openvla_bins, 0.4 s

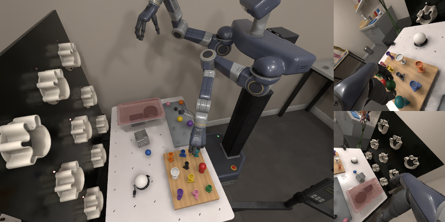R -91 -410 858, 3 71 70, -75 48 -45, 96, tips 15 -12 123, 21 106 124, 4 106 125, -13 107 122, -28 104 102. L 138 197 846, 3 71 71, 26 -69 68, 26, tips 15 -25 124, 24 -65 125, 7 -66 125, -10 -43 56, -22 -41 51. Base. Camera 881, -3 -71 -70

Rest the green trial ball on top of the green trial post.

128 128 128 128 128 128 255 128 128 128 128 128 128 128 128 128 128 128 128 128 128 128 157 180 81 128 128 128 30 128 128 128 128 128 128 128 128 128 128 128 128 128 128 128 128 128 128
